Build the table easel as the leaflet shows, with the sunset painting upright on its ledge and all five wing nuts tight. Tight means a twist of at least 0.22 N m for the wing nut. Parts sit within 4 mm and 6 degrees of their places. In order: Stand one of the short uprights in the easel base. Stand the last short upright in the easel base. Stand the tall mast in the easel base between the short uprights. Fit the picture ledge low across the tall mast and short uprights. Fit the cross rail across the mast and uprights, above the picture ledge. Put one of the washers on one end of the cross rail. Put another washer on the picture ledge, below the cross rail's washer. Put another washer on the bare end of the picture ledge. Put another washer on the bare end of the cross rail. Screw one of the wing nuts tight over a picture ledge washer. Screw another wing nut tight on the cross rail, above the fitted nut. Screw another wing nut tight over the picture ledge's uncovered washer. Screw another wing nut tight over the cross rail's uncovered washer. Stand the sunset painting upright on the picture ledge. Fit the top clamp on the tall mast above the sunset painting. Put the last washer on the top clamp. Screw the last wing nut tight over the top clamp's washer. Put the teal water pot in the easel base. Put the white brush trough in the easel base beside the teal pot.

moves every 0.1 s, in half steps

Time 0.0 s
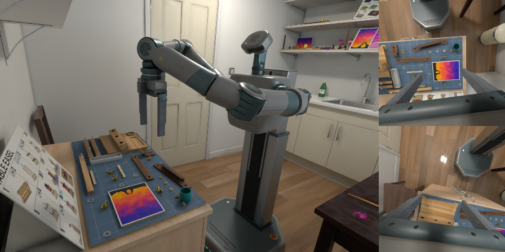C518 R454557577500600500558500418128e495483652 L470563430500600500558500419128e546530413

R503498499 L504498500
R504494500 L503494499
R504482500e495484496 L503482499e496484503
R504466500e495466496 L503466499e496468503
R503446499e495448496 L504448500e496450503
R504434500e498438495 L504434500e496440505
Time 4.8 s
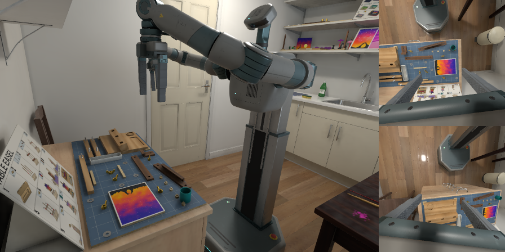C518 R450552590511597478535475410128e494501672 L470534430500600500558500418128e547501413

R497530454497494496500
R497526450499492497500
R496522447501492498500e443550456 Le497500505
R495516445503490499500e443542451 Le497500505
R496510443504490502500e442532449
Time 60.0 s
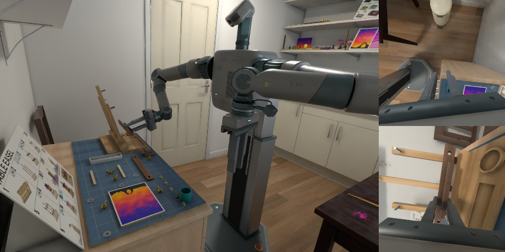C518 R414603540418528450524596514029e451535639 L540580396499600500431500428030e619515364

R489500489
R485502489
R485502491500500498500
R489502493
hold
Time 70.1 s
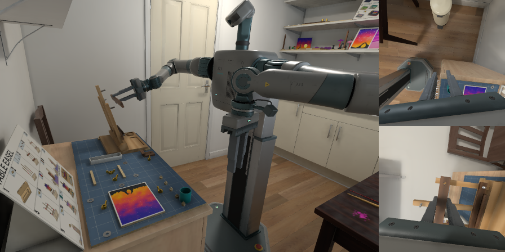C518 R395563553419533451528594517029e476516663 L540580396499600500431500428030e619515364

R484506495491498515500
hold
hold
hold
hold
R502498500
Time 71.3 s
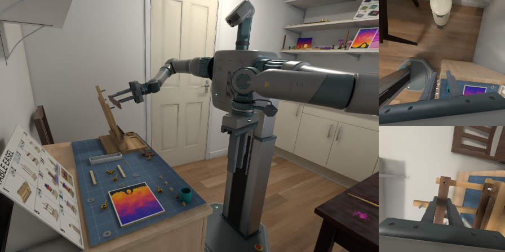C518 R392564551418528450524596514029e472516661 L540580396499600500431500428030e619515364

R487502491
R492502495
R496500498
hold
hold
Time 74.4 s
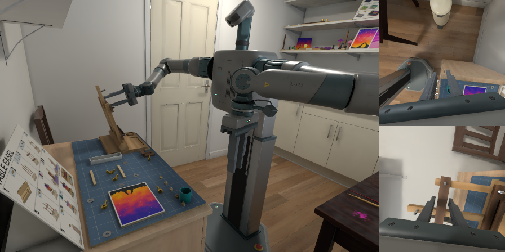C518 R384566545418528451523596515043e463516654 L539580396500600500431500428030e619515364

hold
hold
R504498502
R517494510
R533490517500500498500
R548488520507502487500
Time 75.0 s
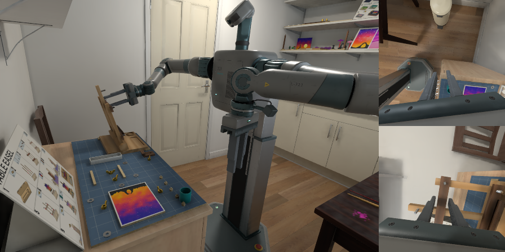C518 R386566546418528451523596515041e465516656 L539580396500600500431500428030e619515364

R557490517514502473500
R564492508519502462500
R571498490522500452500
R581508473525502444500
R588514458528504438500e423462441 Le498500498
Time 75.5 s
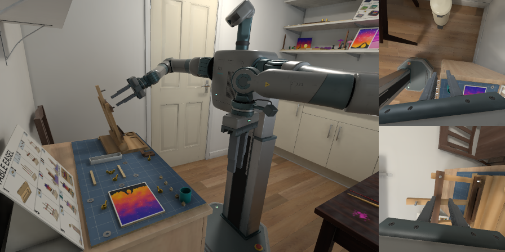C518 R398565547427554457547584525041e467514658 L540580396499600500431500428030e618515364

R596526432532506433500e380448399
R603536407535508427500e349446348
R603548383537510427500e336446311
R596552368534512433500
R585556359531512443500
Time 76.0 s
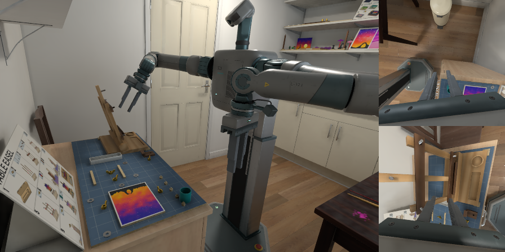C518 R417573529461589476581546537041e440505629 L539581396500600500431500428030e618515364

R573556356526512450500
R565558355522510456500e422494284
R557560354519510462500 Le496496500
R547562354517508467500
R541564353514508473500
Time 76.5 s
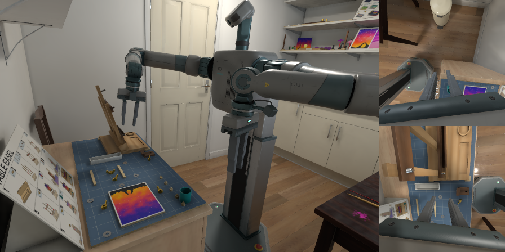C518 R430585499490599495593511535041e423503585 L540580396500600500431500428030e619515364

R535566350510508481500
R531566350505508486500
R525566350503508492500
R519568351
R513568351498506500500e536554347
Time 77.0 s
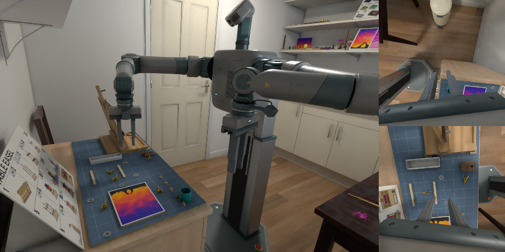C518 R436599468501600501595499530041e424513549 L540581396499600500431500428030e619515364

R511570352e545552351
R508564366
R504558386498502504500
R501548422
R498540456
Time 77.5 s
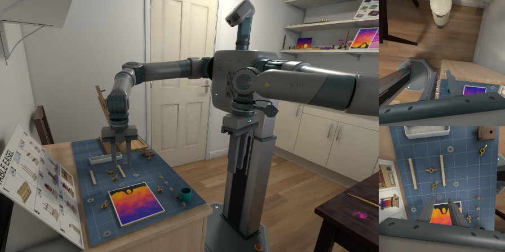C518 R438612441501600502596498528041e433523523 L540581395499600500431500428030e619515364

R495526484
hold
hold
hold
hold
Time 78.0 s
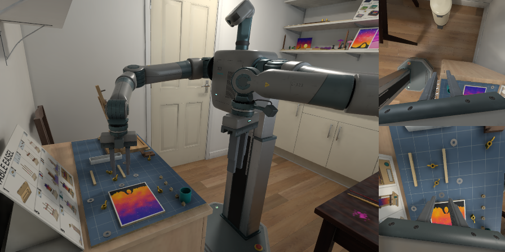C518 R438616439500600501596500528041e435525521 L540580396499600500431500428030e619515364

hold
R500498504
R497498506
hold
hold
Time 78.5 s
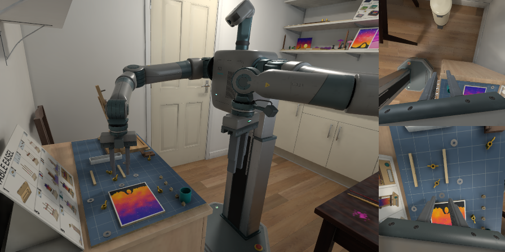C518 R437616439500600500596500528041e435525521 L540581396499600500431500428030e619515364

hold
R500514504498500500500
R499530506
R499550506
R500558504
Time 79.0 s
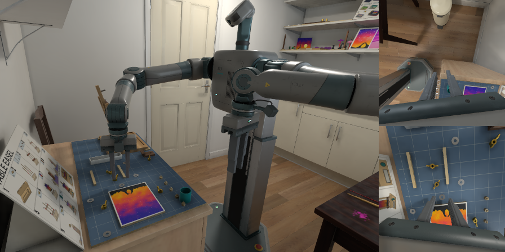C518 R437621439500600500596500528041e435528522 L540581396499600500431500428030e619515364

R502554502
R500542502e511526491
R502528502e509516493
R500518502e507510493
hold
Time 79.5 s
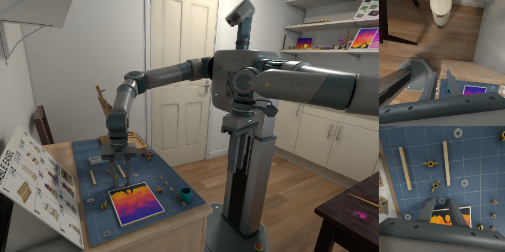C518 R437629439500600500596500528041e436533520 L540581396499600500431500428030e619515364

hold
R502500502
R502500502500500500460
hold
hold
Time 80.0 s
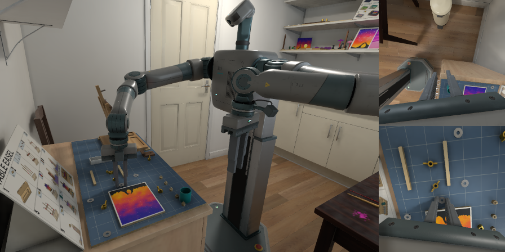C518 R437629439500600500596500528021e436533520 L540581396499600500431500428030e619515364

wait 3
R502484502
R501468508
R499454532
R496450566
R491446604e451458596
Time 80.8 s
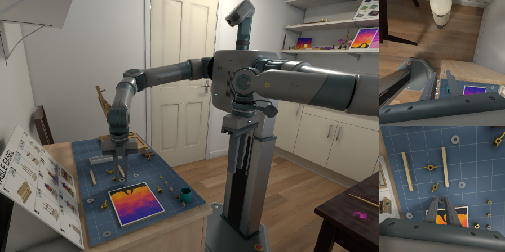C518 R437624443499600500596501528021e433530525 L540581395499600501431500428030e619515364

R488442631e447452622
R485436647500500498500e450448636
R485434653e457448647
R481434653500500500500e467450650
R479434653497500506500e476450657
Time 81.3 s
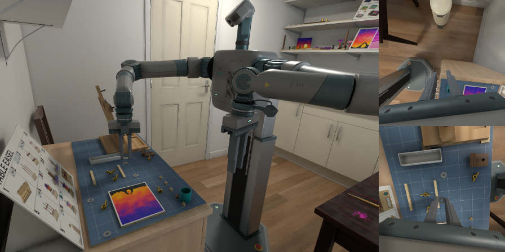C518 R434611471499600498596501528021e423519553 L540581396499600500431500428030e619515364

R473434652493500511500e488452664
R469434652490500519500
R465434649486500525500
R463434649483500529500
R457432647481500532500
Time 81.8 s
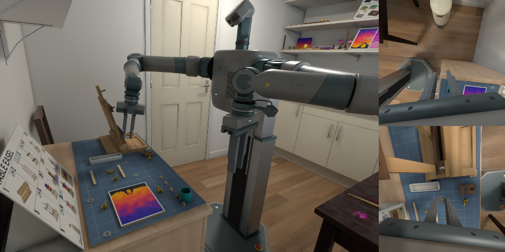C518 R427598501485598490595517527021e424510589 L540581396499600501431500428030e619515364

R453432644479500536500
R449432642476500540500e581492702
R448430640474502546500
R442428637472502550500
R440426637469502552500
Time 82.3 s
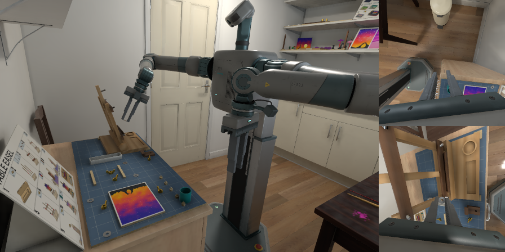C518 R417584530458587474586547521021e441510631 L540580396499600500431500428030e619515364

R432424635467500555500
R426422632465500559500
R419424625464500563500
R416424615462502565500
R415436595465500561500
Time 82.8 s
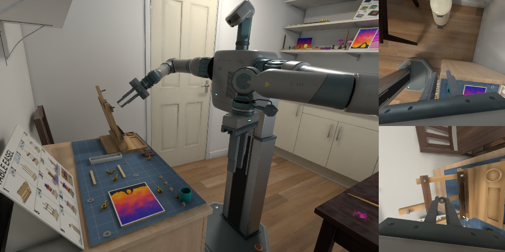C518 R401569556428555457559581505021e476515663 L540580396499600500431500428030e619515364

R418450569469500554500e577528537
R432472538479498538500
R447488511
R468498497495500510500
R484500495
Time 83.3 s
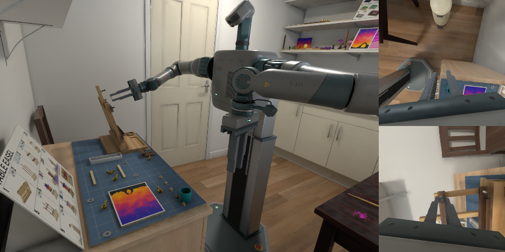C518 R387563564418528450537593492021e484519667 L539580396500600500431500428030e618515364

hold
hold
hold
hold
hold
hold
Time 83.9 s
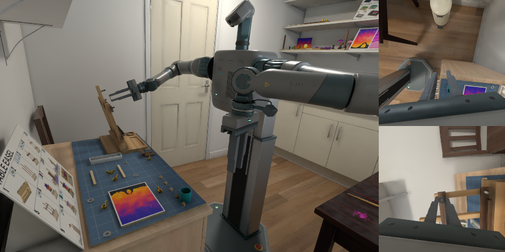C518 R386563564418528451536593492021e483519667 L539580396500600500431500428030e618515364

R502498498
hold
R504498498
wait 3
R498498496
R495498493
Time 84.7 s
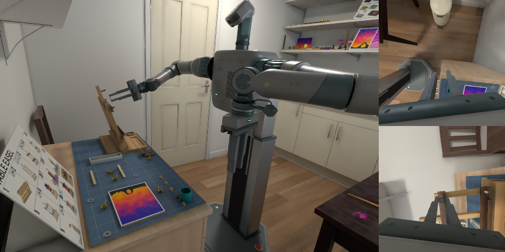C518 R386563563418528451536593492021e483519667 L540580396499600500431500428030e618515364

R489502489
R485504489
R485504489
R489502493
R494500495
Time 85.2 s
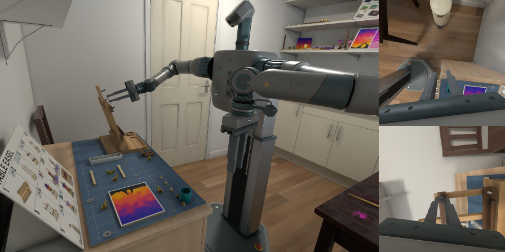C518 R383564561418528450536593492021e479518665 L539580396500600500431500428030e618515364

hold
hold
hold
R500498500
R498500498
R494500495500502500500
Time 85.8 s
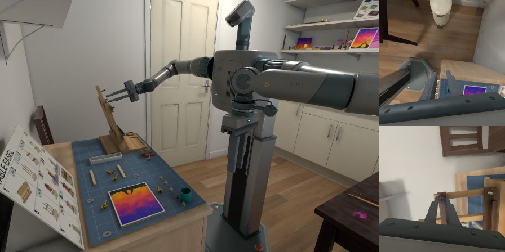C518 R383565561418528451536593492021e478518664 L540580396499600500431500428030e618515364

R492502495
R490502495
R492500495
hold
R500498498
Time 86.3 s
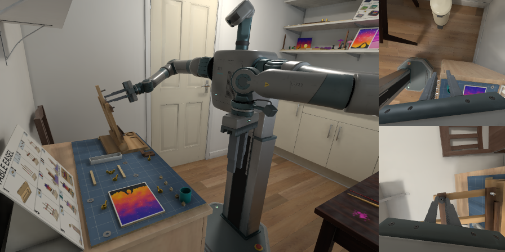C518 R381565560417528451536593491021e475517663 L539580396500600500431500428030e618515364

R502498500
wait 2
R496500498
R491502493
R491502493
R494500495500500500514
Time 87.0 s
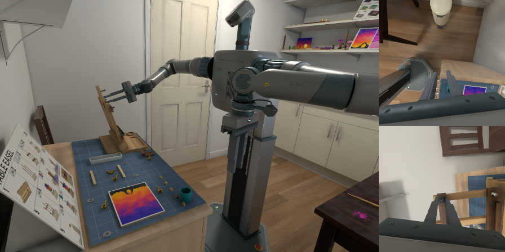C518 R379566559417528451536593491021e473517662 L539580396500600500431500428030e619515364

hold
hold
hold
R504496502
R515492509
R531490515
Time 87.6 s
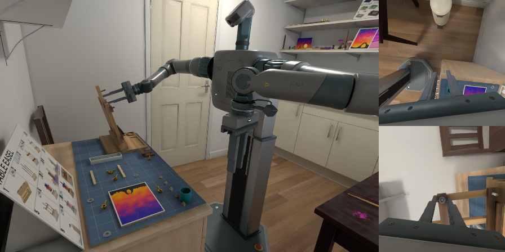C518 R379565559417528451536593491035e474517662 L539580396500600500431500428030e619515364

R552498501505500494500
R568508480509500487500
R572520454517500471500
R574532438524500460500
R577538428528500450500
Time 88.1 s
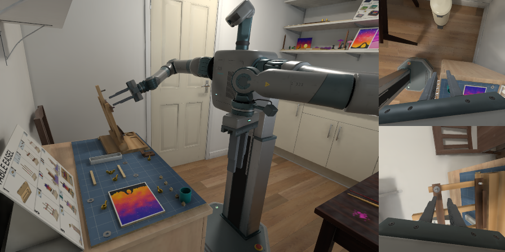C518 R391567554421541454547588498035e473516662 L540580396499600500431500428030e618515364

R586548417533500443500
R595554406538500433500
R604558391541502427505
R609558379541504423500
R608558371539508425500
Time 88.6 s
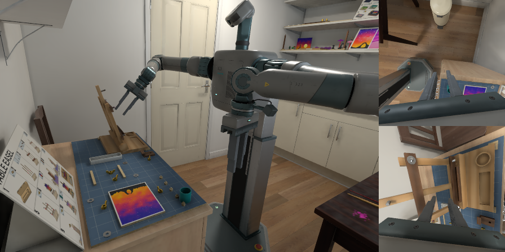C518 R409579535449581470581557516040e447509639 L539580396500600500431500428030e618515364

R604556369536510431500
R598554364532512437500
R594554362529514444500
R589554359524514452500
R583554357519514462500e460522290
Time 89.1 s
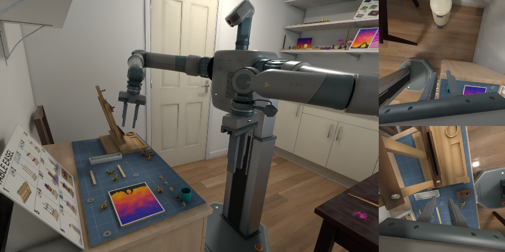C518 R429590507488599494598513516040e425505594 L540580396500600500431500428030e619515364

R575556356514514473500e477530307
R567558353507514485500e492536319
R561560353503514494500e505544328 Le496500500
R555564352498514500500e516550337
R546564362498512502500
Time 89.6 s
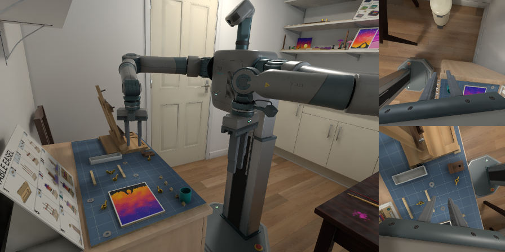C518 R442603477501600501600499506040e423513556 L540581396500600500431500428030e619515364

R537562379496510502500
R526558412
R514550449
R504538480
hold
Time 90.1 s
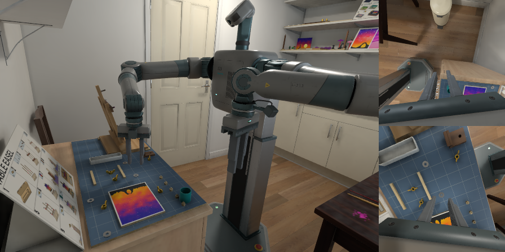C518 R448614459500600501600500502040e427522538 L540581396499600500431500428030e619515364

hold
hold
hold
hold
hold
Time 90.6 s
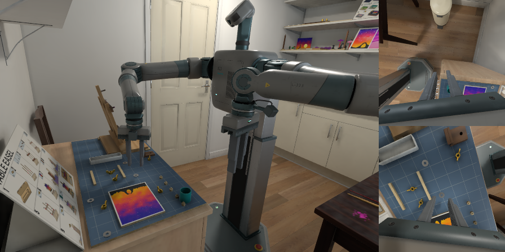C518 R448616459500600500600500502040e427523538 L540581396499600500431500428030e619515364

R500498504
hold
R500498504
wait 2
R500514504
R500530504
R499550506
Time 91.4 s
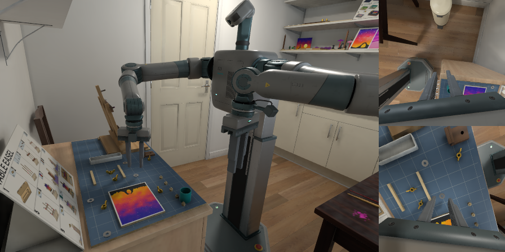C518 R447618459500600500600500502040e427524538 L540581396499600500431500428030e619515364

R500560504e509536487
R500556504500500500500
R500544502
R502528502
R502516502
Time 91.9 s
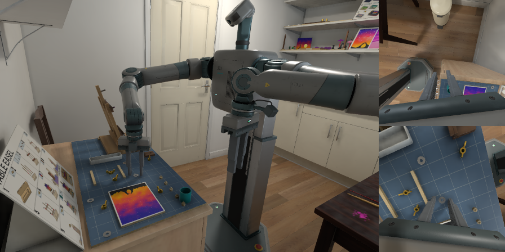C518 R447628459500600500600500502040e429530537 L540581396499600500431500428030e619515364

R502510502
hold
hold
hold
R500500504500500500461
hold
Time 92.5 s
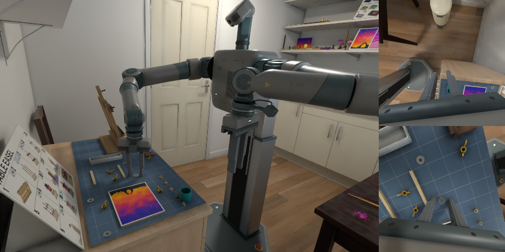C518 R447629459500600500600500502038e429531537 L540581396499600500431500428030e619515364

hold
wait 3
R502484502
R500468504498500504500
R491454515488496521500
R481448530476492542500
